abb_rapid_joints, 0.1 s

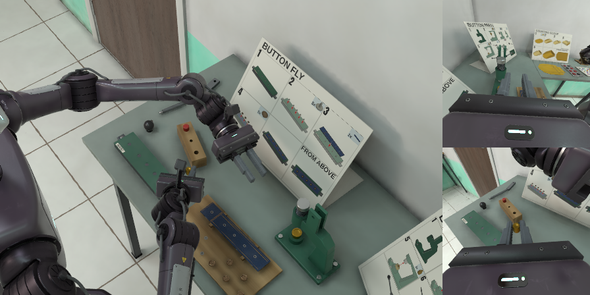R joints 33 38 -55 117 -28 -33 -122, 492 61 141, 54 69 -48, 79 -61 2, 15. L joints 59 23 -55 66 -49 31 -138, 616 -69 209, 8 -98 -18, -99 -9 6, 24. Torso joints 711. Base. Camera 165 -725 1388, 28 52 -80, 88 -47 0
T_ROB_R: MoveAbsJ [33.0,37.6,-55.3,117.4,-27.8,-32.5,-122.4], vmax, fine, tool0;
T_ROB_R: g_MoveTo 15.4;
T_ROB_L: MoveAbsJ [58.8,23.1,-55.3,65.9,-48.6,30.9,-138.3], vmax, fine, tool0;
T_ROB_L: g_MoveTo 23.9;
Set_torso [711.1];
Set_base [0.0,0.0,0.0];

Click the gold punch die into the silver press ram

T_ROB_R: MoveAbsJ [33.9,46.4,-49.5,120.1,-33.4,-24.2,-117.0], vmax, fine, tool0;
T_ROB_R: g_MoveTo 0.0;
T_ROB_L: MoveAbsJ [64.2,20.9,-63.5,52.5,-52.8,52.1,-148.7], vmax, fine, tool0;
